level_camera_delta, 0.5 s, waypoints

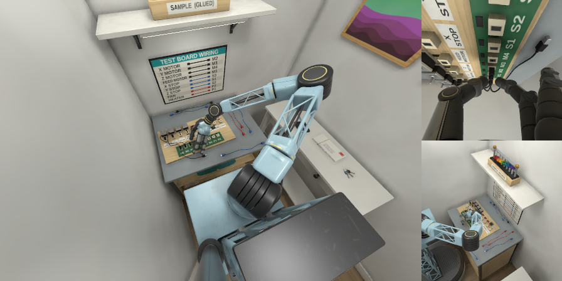R -123 812 521, -58 77 -26, 41 -1 -91, 13, tips 0 -19 174, 30 108 170, 0 17 177, -30 96 175. Base. Camera 899, 0 84 54, 100 0 0

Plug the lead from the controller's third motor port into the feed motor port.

R513466506500500499512t500494501i500516488m500506501r500526484 B500500500
